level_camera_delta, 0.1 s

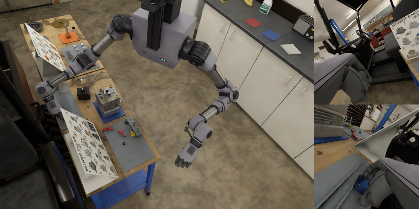R -528 1243 842, 8 100 3, 64 -3 -77, 54, tips 16 11 125, 23 80 125, 5 80 125, -11 40 66, -27 38 60. L 201 1068 456, -28 94 -22, 53 34 78, 0, tips 21 -44 80, 20 -47 125, 5 -44 74, -11 -40 66, -27 -37 60. Base. Camera 1256, 7 78 62, 100 -9 0

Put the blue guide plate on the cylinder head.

R499502502496502502491t499508499i500496500m500496499r500501498l500500498 L501500501t500499500i500500500m500500500r500500500l500500500 B500500500
